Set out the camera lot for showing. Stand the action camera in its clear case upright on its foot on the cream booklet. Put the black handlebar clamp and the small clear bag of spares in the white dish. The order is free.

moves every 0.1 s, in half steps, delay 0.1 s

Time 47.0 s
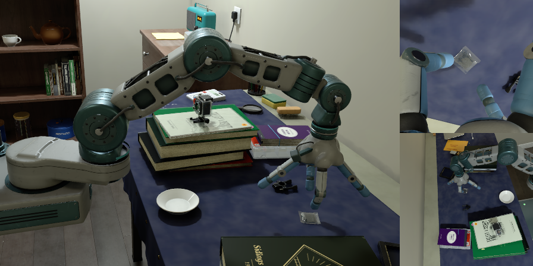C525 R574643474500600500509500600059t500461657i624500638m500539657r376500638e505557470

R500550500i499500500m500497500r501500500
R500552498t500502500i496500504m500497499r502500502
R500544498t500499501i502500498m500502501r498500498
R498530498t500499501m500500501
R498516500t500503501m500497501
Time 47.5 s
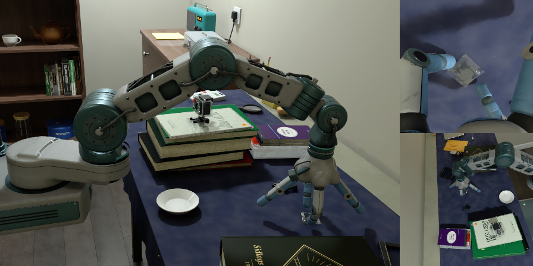C525 R574655474499600500508500600053t500463657i622500640m500535657r377500639e508562470

R500508500t500505500r499500499
Rt500505500m500495500
Rt500505500m500495500
Rt500505500m500495500
Rt500505500m500495500
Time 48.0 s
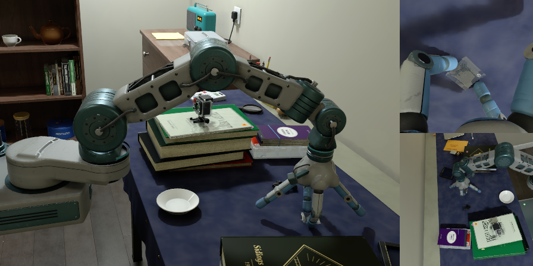C525 R574656474500600500509500600043t500468658i624500638m500530658r376500638e508562470

Rt500505500m500495500
Rt500505500m500495500
Rt500505500m500495500
Rt500505500m500495500
Rt500505500m500495500
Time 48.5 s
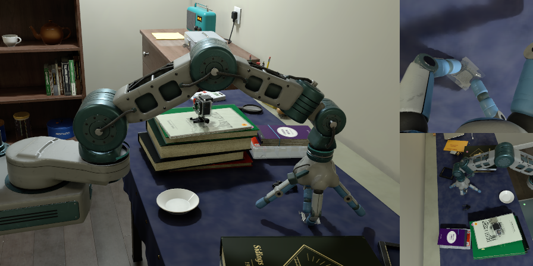C525 R574656474500600500508500600029t500476658i624500638m500523658r376500638e508562470

R500500500t500505500m500495500
R500498500t500505500m500495500
Rt500505500m500495500
Rt500505500m500494500
Rt500505500m500494500
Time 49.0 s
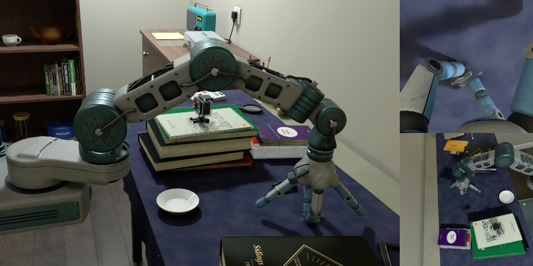C525 R574656474500600500508500600015t500483658i624500638m500517658r376500638e508562470

Rt500505500m500494500
Rt500506500m500494500
Rt500506499m500493499
Rt500507499m500492499
Rt500504498m500494497
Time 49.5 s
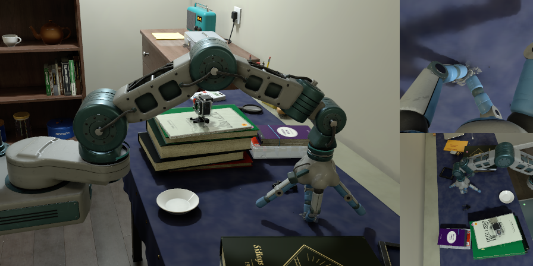C525 R574656474500600500508500600005t500488659i624500638m500512659r376500638e508562470

Rt500507497i497500502m500490495r503500502
Rt500510495i494500505m500485492r506500505
R500506502t500510495i493500506m500484492r507500506
Ri493500505r507500505
Rt500510495i493500505r507500505
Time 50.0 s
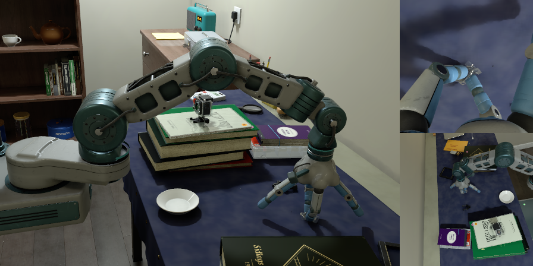C525 R574656474500600501509499600002t500490658i619500643m500511659r381500643e508562470

Ri493500505r507500505
Ri493500505r507500505
Ri493500505r507500505
Ri493500504r507500504
Ri493500504r507500504
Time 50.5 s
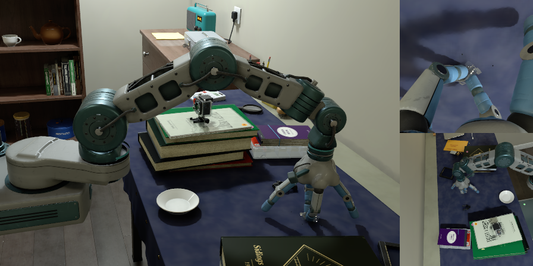C525 R574656474500600501509499600002t500490658i608500650m500511659r391500650e508562470

Ri492500504r508500504
Ri493500504r507500504
Ri494500503r506500503
R498502500
R498498500
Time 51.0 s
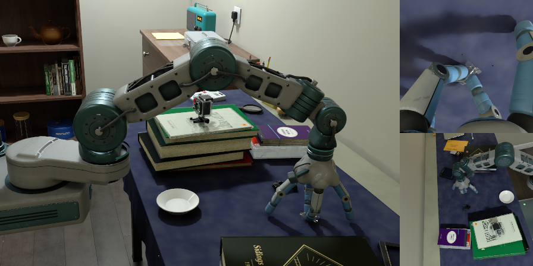C525 R574656474500600501509499600002t500490658i599500655m500511659r401500655e508562470

R498492500
R498484500
R498466500
R496450499
R485448501
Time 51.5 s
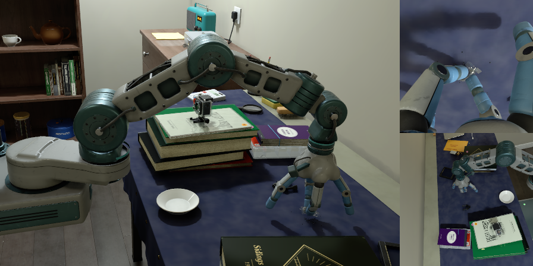C525 R574650474500600500508500600002t500491658i598500655m500512660r402500655e507560470

R473452503
R471466502
R477480502
R485492501
hold
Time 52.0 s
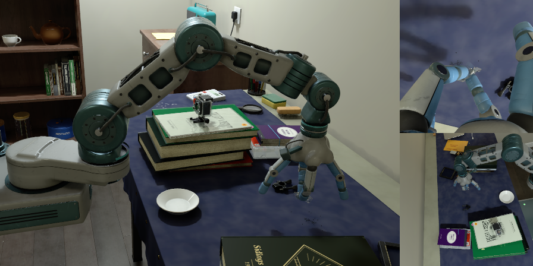C525 R568641474500600500509500600002t500491658i598500655m500512660r402500655e501551469

hold
hold
hold
hold
hold
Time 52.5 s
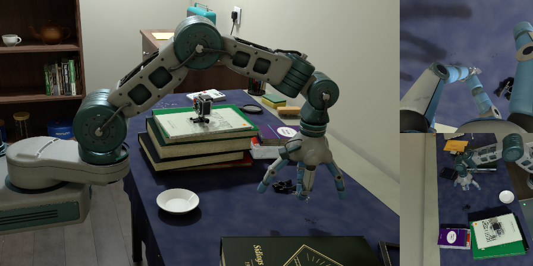C525 R568641474500600500509500600002t500491658i598500655m500512660r402500655e500551469

hold
hold
hold
hold
hold
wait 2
